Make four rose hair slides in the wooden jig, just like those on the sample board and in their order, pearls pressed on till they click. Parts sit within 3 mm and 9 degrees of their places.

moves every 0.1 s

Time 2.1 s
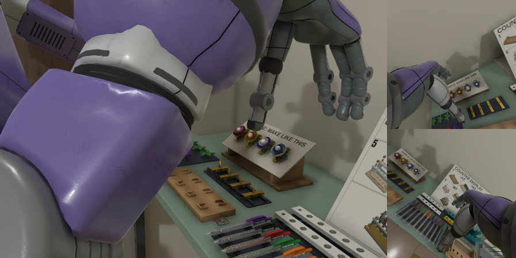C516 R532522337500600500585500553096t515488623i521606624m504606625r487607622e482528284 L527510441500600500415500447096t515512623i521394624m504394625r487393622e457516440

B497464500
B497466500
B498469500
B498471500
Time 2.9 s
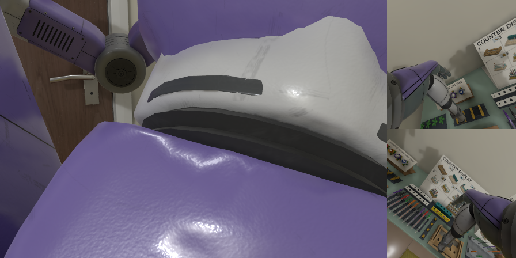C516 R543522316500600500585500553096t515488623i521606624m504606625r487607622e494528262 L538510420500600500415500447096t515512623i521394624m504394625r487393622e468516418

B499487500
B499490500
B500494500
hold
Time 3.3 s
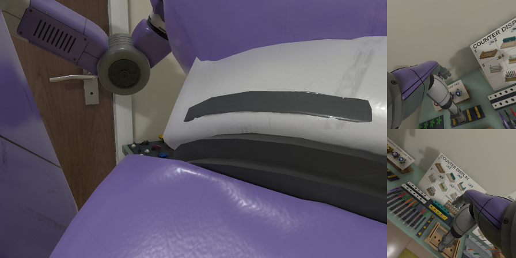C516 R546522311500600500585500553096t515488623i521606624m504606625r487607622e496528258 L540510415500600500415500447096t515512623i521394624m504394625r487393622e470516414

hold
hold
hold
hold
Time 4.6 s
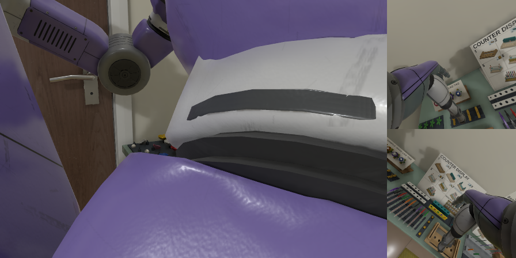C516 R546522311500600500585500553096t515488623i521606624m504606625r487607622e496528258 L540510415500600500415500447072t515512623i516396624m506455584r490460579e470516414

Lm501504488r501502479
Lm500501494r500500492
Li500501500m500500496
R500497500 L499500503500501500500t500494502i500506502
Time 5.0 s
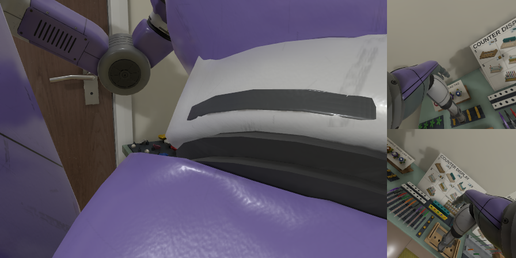C516 R546522311500600500585500553096t515488623i521606624m504606625r487607622e496528258 L540510415500600500415500447071t515512623i515396624m506457575r490460566e470516414

R500493500e505491494 L497500506500503500500t500489501i500511501e495500510
R500486501500499500500e509482488 L493500512500506500500t500489501i500515501e491499518
R500479502e514473485 L490500519500508500500t500489500i500511500e486499525
R501471507500498500500e521467488 L487500525500511500500t500489500i500510500e481498532
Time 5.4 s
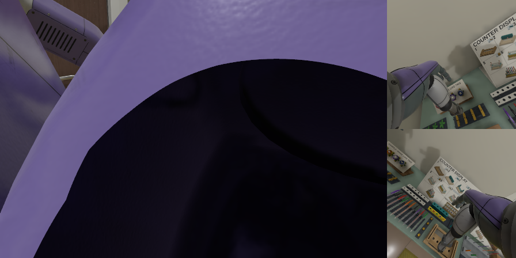C516 R546515312500600500584500554096t515488623i521606624m504606625r487607622e500521253 L537510421500600501410500456048t515497625i515412626m506456575r490460566e467516421

R501465512500498500500 L484500530500514500500t500489500i500511500e474495539
R501463520500497500500 L482501534499515500500t500489500i500511500e471496537
R502465528500495500500 L481502536499516500500t500490500i500511500
R503472533501495500500 L482508534499516500500t500490500i500512500
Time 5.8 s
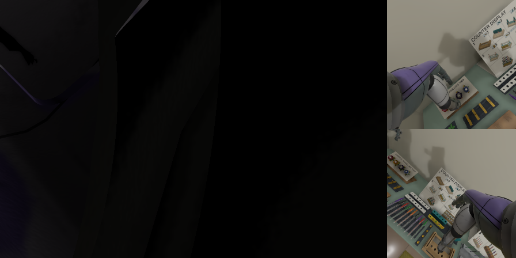C516 R547499321500600499581500559096t515488623i521606624m504606625r487607622e512501251 L530510436500600500403500477027t515484625i515426626m506456575r490460566e456515435

R503481535501495500500e526470516 L484516530500514500500t500491500i500513500
R503487538501494500500e528486529 L486524527500512500500t500490500i500506500
R504492544501493500500e528493536 L488533523500511500500t500489500i500505500
R504496548501493500500e526494538 L490540519499510500500t500491498i501512497m500500499r500500499
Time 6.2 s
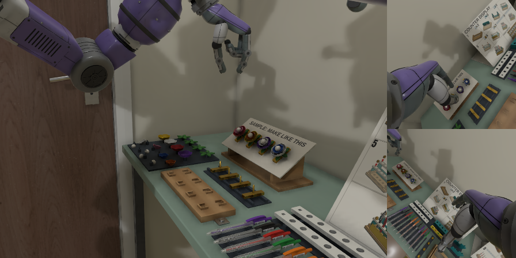C516 R548495339500600499575501566096t515488623i521606624m504606625r487607622e524492262 L524522447500600500400500496010t515471625i516437626m506456575r490460566e445519440

R504498551501493500500e524496542 L492546515500509500500t500499500i500502500r500499500
R504499549501493500500e520500544 L494547512500507500500t500497499i500503499
R504500546501493499500 L495548509500507500500t501488497i502509497m500500498r500500498
R503501540500494499500 L496548506500507500500t500499500i500497500m500500501r500501500
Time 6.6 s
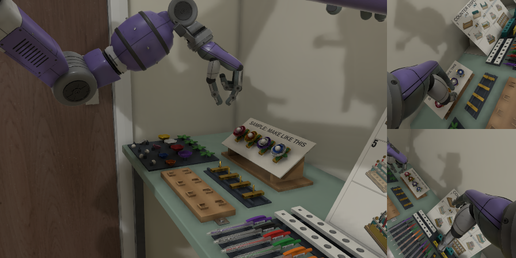C516 R550494359500600499569501573096t515488623i521606624m504606625r487607622e533492280 L521543451499600500400500507000t516463622i517447623m506456573r490460565e435527439

R502500533500495499500 L497549504500506500500m500500501
R502500525501497500500 L498548503500505500500i498492502
R502500517501498500500 L499546502500505499500
R501500509 L499541501500505499500
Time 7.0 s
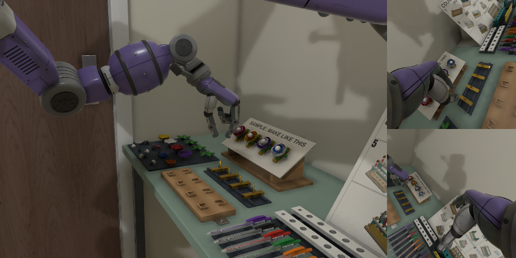C516 R551494369500600499565501576096t515488623i521606624m504606625r487607622e536492291 L521563453500600500401500515006t515468624i515438625m506456574r490460566e430532436

R500500504 L500535500500504500500
L500528500500503500500
L500520500501502500500
L500513500
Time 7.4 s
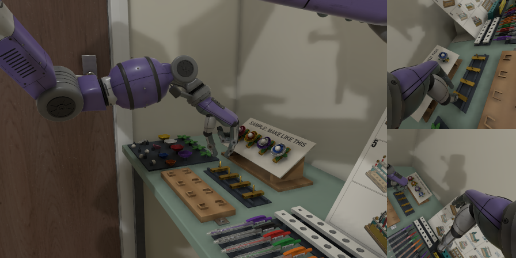C516 R551494369500600500565500576096t515488623i521606624m504606625r487607622e536492292 L521574453500600500402500520006t515469624i515438625m506456574r490460566e430534434

L500505500500501500500
hold
L500500501
hold
L500500500
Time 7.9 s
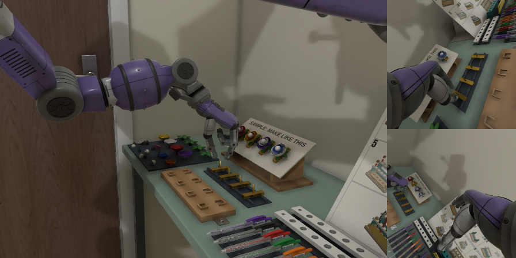C516 R551494369500600500565500576096t515488623i521606624m504606625r487607622e536492292 L521575453500600500402500520006t515469624i515438625m506456574r490460566e430534434

L500502500
L500505500
L500507500
L500508500
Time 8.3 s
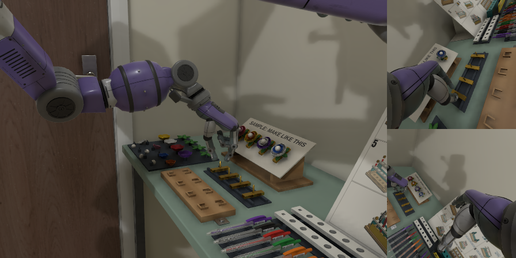C516 R551494369500600500565500576096t515488623i521606624m504606625r487607622e536492292 L521576453500600500402500520006t515469624i515438625m506456574r490460566e430535433

L500508500
L500506500
L500504500
L500503500
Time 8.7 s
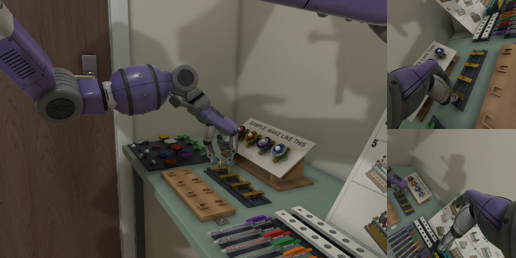C516 R551494369500600500565500576096t515488623i521606624m504606625r487607622e536492292 L521579453500600500402500520006t515469624i515438625m506456574r490460566e430535433

L500503500
hold
hold
hold
Lt500496500i501504500
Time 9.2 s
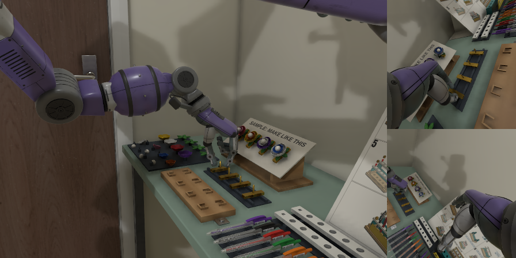C516 R551494369500600500565500576096t515488623i521606624m504606625r487607622e536492292 L521580453500600500402500520006t515469624i515438625m506456574r490460566e430535432

hold
Lt500496500i501505500
Lt500496500i500504500
Li500504500
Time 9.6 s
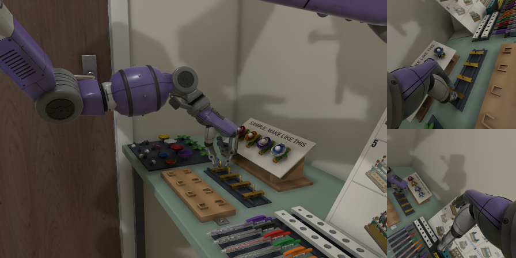C516 R551494369500600500565500576096t515488623i521606624m504606625r487607622e536492292 L521580453500600500402500520000t515464624i516443625m506456574r490460566e430535432

Lt499496500i500505500
Lt500496500i501505500
Lt500499499i500502499
Lt501498499i501503498m500500498r500499499
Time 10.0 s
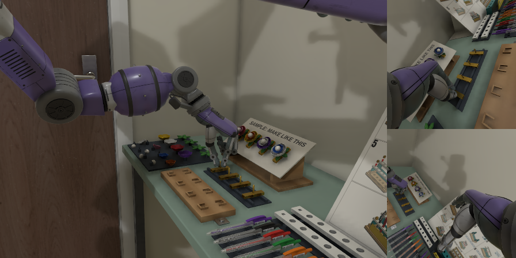C516 R551494369500600500565500576096t515488623i521606624m504606625r487607622e536492292 L521580453500600500402500520000t515462625i516446626m506456574r490460566e430535432

Lm500500497r500499498
Li500500499
Lm500500498r500500498
L500498500
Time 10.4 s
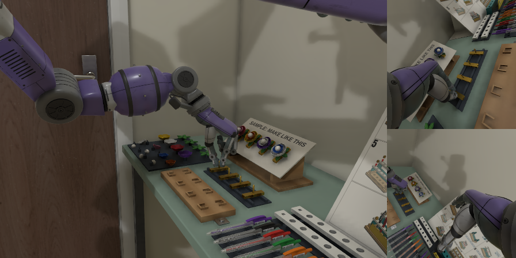C516 R551494369500600500565500576096t515488623i521606624m504606625r487607622e536492292 L521580453500600500402500520000t515464625i517449625m506456571r490459563e430535432

L500495500
L497490499
L491485496500500499500
L480484493500499498500
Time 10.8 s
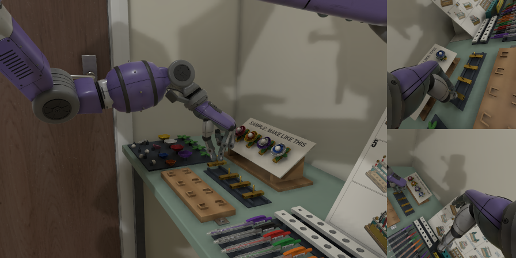C516 R551494369500600500565500576096t515488623i521606624m504606625r487607622e536492292 L519576452500600500402500520000t515464625i517449625m506456570r490459563e428535433

L468489490499499498500
L462495488499500498500
L459499486499500498500e455509492
L463502488499500498500
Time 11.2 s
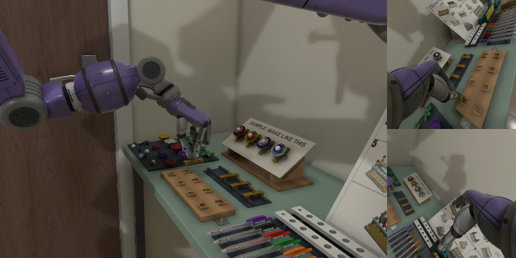C516 R551494369500600500565500576096t515488623i521606624m504606625r487607622e536492292 L502573447504600499402504519000t515464625i517449625m506456570r490459563e411539432

L471505490499500498500
L481507494
L491508497
L497507499
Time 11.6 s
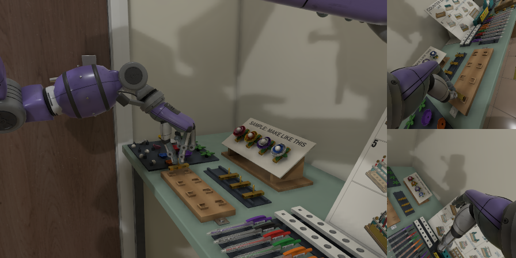C516 R551494369500600500565500576096t515488623i521606624m504606625r487607622e536492292 L495575445506600499402506519000t515464625i517449625m506456570r490459563e400540429

hold
hold
hold
L501500500500501502500
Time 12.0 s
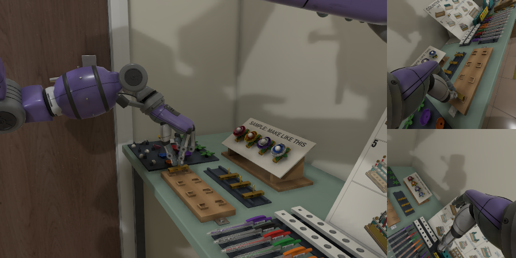C516 R551494369500600500565500576096t515488623i521606624m504606625r487607622e536492292 L495576444505600499402506519000t515464625i517449625m506456570r490459563e400540429

L502501501500501503500
L502502501500500503500
L502503500500500503500
L501503500
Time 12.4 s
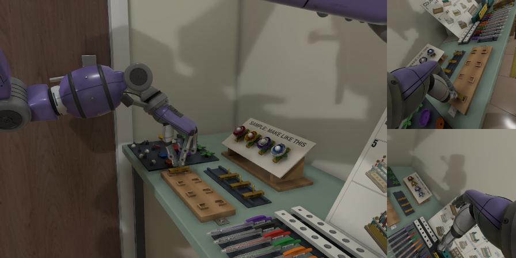C516 R551494369500600500565500576096t515488623i521606624m504606625r487607622e536492292 L496577445501600499402501520000t515464625i517449625m506456570r490459563e403540430

L500503500
L500503500
L500503500
L500503499
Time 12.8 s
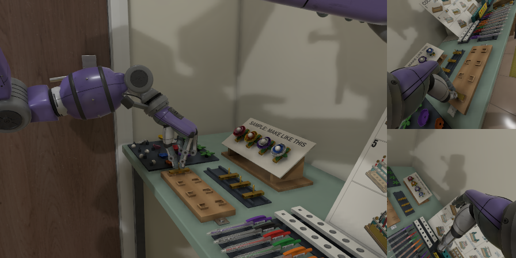C516 R551494369500600500565500576096t515488623i521606624m504606625r487607622e536492292 L495578445501600499402501520000t515464625i517449625m506456570r490459563e403540430

L500502499
L500501500
L500501500
L500501500
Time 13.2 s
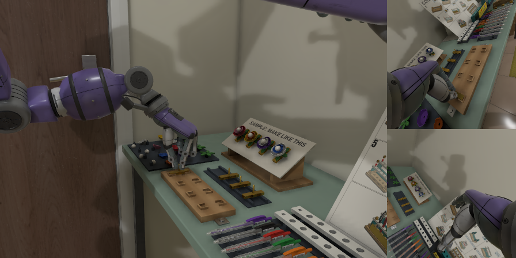C516 R551494369500600500565500576096t515488623i521606624m504606625r487607622e536492292 L495579445501600499402501520000t515464625i517449625m506456570r490459563e403540430

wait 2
Lt501498499
Lt501500500
Lt500501500i500499500
Lt500501500i500497501
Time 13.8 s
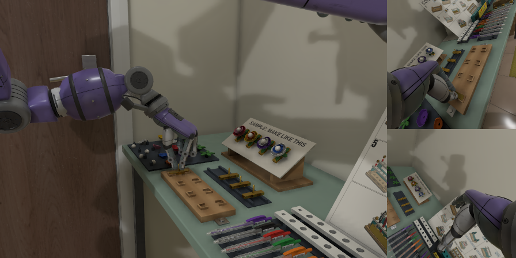C516 R551494369500600500565500576096t515488623i521606624m504606625r487607622e536492292 L496579445501600499402501520000t515466625i517449625m506456570r490459563e403540430

Lt500502500i499496501
Lt500502500i499495501
Lt500507499i498488500m500500501r500500501
Lt500505500i499489500m500500503r500500502
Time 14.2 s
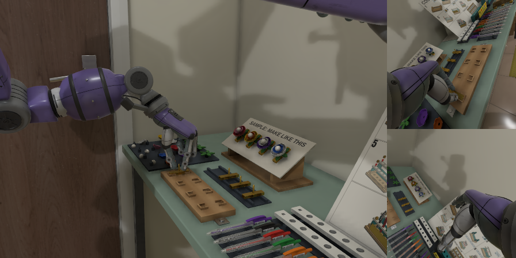C516 R551494369500600500565500576096t515488623i521606624m504606625r487607622e536492292 L495579445501600499402501520006t515470624i516442626m506456571r490460563e403540430

Lt500502500i499493499r500500503
Lt500498500
L500497500t500497500m500500501
L500492500
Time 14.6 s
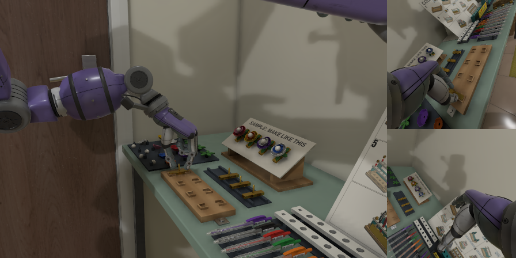C516 R551494369500600500565500576096t515488623i521606624m504606625r487607622e536492292 L495578445501600499402501520007t515469625i515438626m506456574r490459566e403540430

L505487500
L514486499
L525489498
L536494497501500500500
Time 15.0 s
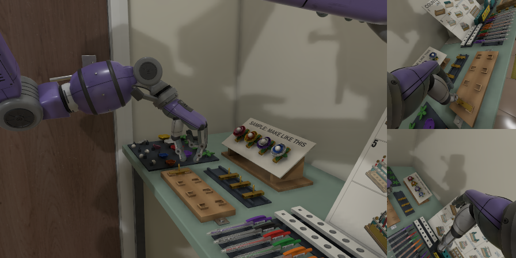C516 R551494369500600500565500576096t515488623i521606624m504606625r487607622e536492292 L503573444501600499402501520007t515469625i515438626m506456574r490459566e409539431

L542497496
L543499495
L537500496
L532501497501500500500
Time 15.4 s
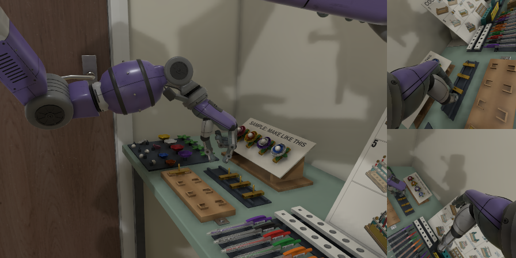C516 R551494369500600500565500576096t515488623i521606624m504606625r487607622e536492292 L520573442500600500402500520007t515469625i515438626m506456574r490459566e426538431

L522503498
L512505499
L505504500
L501502500
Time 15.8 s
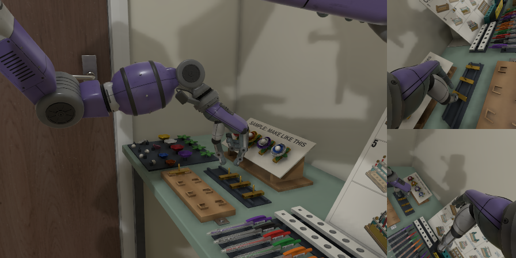C516 R551494369500600500565500576096t515488623i521606624m504606625r487607622e536492292 L525574442500600500402500520007t515469625i515438626m506456574r490459566e432537429

L500501500
hold
hold
L500503500
L500505500
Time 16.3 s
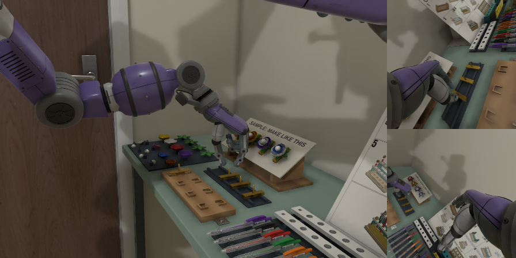C516 R551494369500600500565500576096t515488623i521606624m504606625r487607622e536492292 L525575442501600500402500520007t515469625i515438626m506456574r490459566e432537429

L499507500
L499508500
L500507500
L501506500
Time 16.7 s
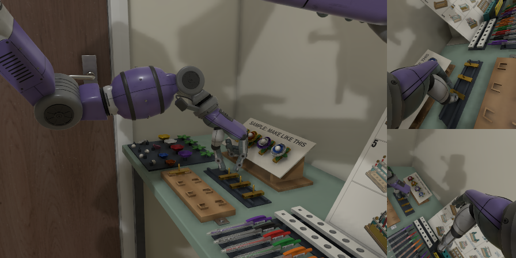C516 R551494369500600500565500576096t515488623i521606624m504606625r487607622e536492292 L525578442500600500402500520007t515469625i515438626m506456574r490459566e432538429

L500505500
L500504500
L500502500
hold
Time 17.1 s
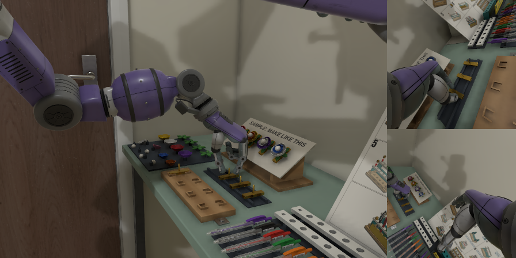C516 R551494369500600500565500576096t515488623i521606624m504606625r487607622e536492292 L525580442500600500402500520007t515469625i515438626m506456574r490459566e432538428

L500500500
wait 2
Lt500494500i501506500
hold
Lt500494500i501506500
Lt500495500i501506500
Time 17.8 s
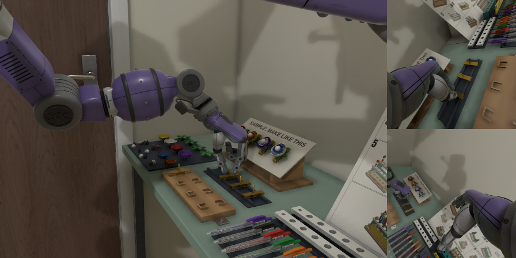C516 R551494369500600500565500576096t515488623i521606624m504606625r487607622e536492292 L525580442500600500402500520000t515463625i516443626m506456574r490459566e432538428

Lt500495500i501506500
Lt500497499i500504499
Lt500497498i500504498m500500499r500500499
Li500502499m500500498r500500498
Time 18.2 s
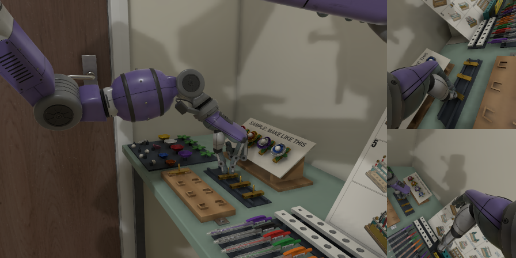C516 R551494369500600500565500576096t515488623i521606624m504606625r487607622e536492292 L525580442500600500402500520000t515463625i517448626m506456574r490459565e432538428

Lm500500497
Lr500500498
L500498500
L500495500
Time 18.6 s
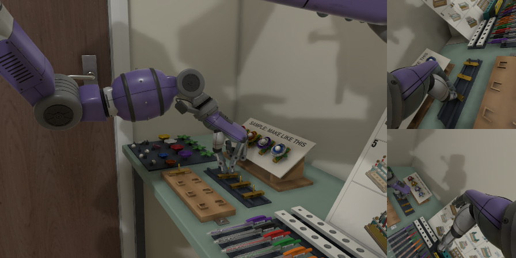C516 R551494369500600500565500576096t515488623i521606624m504606625r487607622e536492292 L525579442500600500402500520000t515464625i517449625m506456571r490459563e431538428

L497490499
L491485496
L482485492500500499500
L471489488499500498500
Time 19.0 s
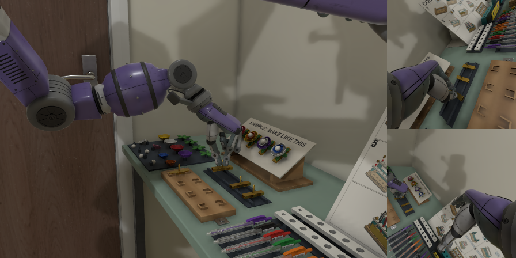C516 R551494369500600500565500576096t515488623i521606624m504606625r487607622e536492292 L520574439502600500402502520000t515464625i517449625m506456571r490459563e427538429

L464494485499500498500e461512494
L462499483499500498500
L465503485499500498500
L472505488
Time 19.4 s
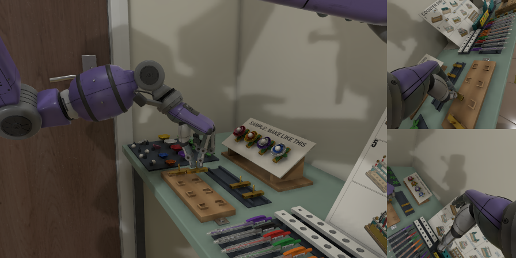C516 R551494369500600500565500576096t515488623i521606624m504606625r487607622e536492292 L505573433505600500402505520000t515464625i517449625m506456571r490459563e410543427

L482507492499500499500
L491507496
L498506499
hold
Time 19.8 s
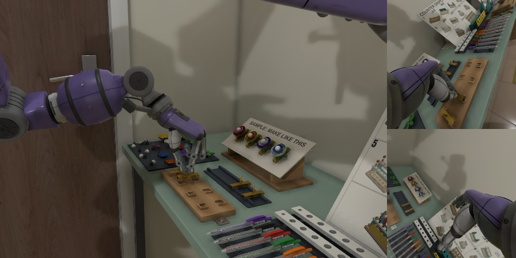C516 R551494369500600500565500576096t515488623i521606624m504606625r487607622e536492292 L501576432506600499402506520000t515464625i517449625m506456571r490459563e404543425

hold
hold
L500500499500497501500
L501501499500494501500
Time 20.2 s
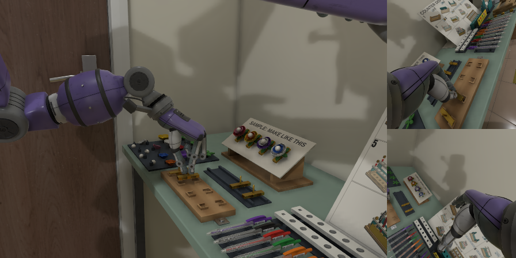C516 R551494369500600500565500576096t515488623i521606624m504606625r487607622e536492292 L501576432506600499402506518000t515464625i517449625m506456571r490459563e404544425

L501502499500494500500
L500503500500495500500t502494499m500500499
L500503500
L501503500
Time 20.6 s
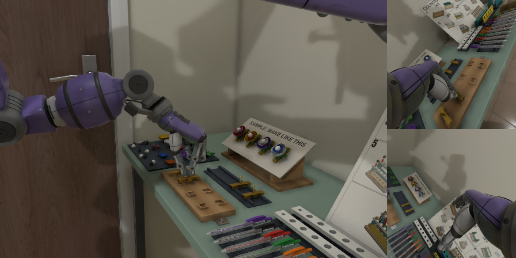C516 R551494369500600500565500576096t515488623i521606624m504606625r487607622e536492292 L501577431505600499401505511000t516463625i517449626m506456570r490459563e404545423

L500503500
L500503500
L500503500
L500503500
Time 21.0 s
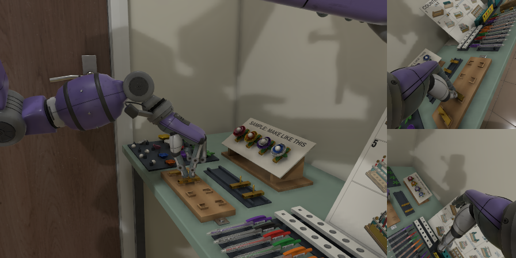C516 R551494369500600500565500576096t515488623i521606624m504606625r487607622e536492292 L501578431505600499401505511000t516463625i517449625m506456570r490459563e404545422

L500503500
hold
hold
hold
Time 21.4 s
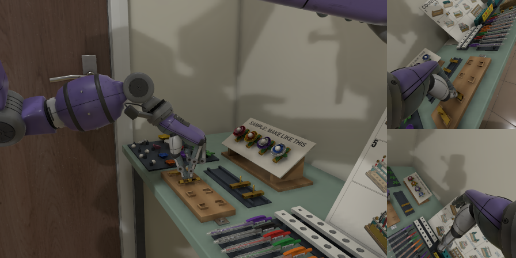C516 R551494369500600500565500576096t515488623i521606624m504606625r487607622e536492292 L501579431505600499401505511000t516462625i517452624m506456570r490459563e404545422

Lt499499500
Lt499501500i500498501
Lt499502500i499497501
Lt499503500i499496501
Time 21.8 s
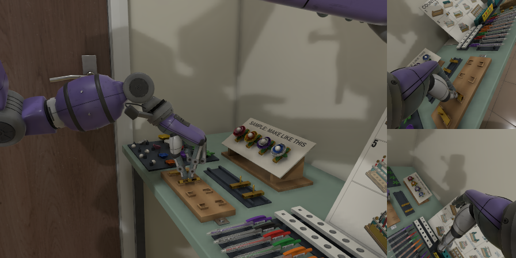C516 R551494369500600500565500576096t515488623i521606624m504606625r487607622e536492292 L501579431505600499401505511000t516464625i517450625m506456570r490459563e404545422

Lt500503500i500496501
Lt500503500i499496501
Lt500507499i498487501m500500502r500500501
Li498487500m500500503r500500502
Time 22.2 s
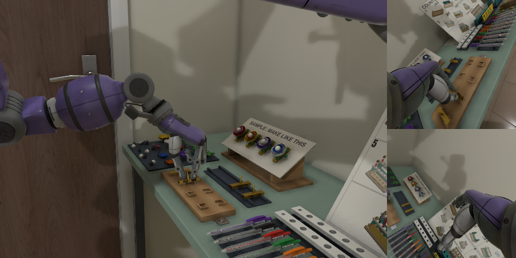C516 R551494369500600500565500576096t515488623i521606624m504606625r487607622e536492292 L501579431505600499401505511002t516468625i516446626m506456571r490459563e404545422

Lt500503499m500500503r500500503
Lt500498500i500496500
L500498500i500499500m500500501
L500492500
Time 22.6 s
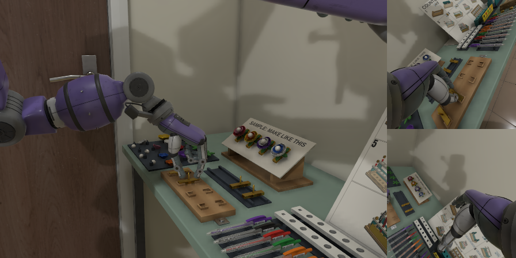C516 R551494369500600500565500576096t515488623i521606624m504606625r487607622e536492292 L501578431505600499401505511008t516469624i516438625m506456574r490459566e404545422

L505488500
L514487499500501501500
L525490499500502501500
L536493499500503502500
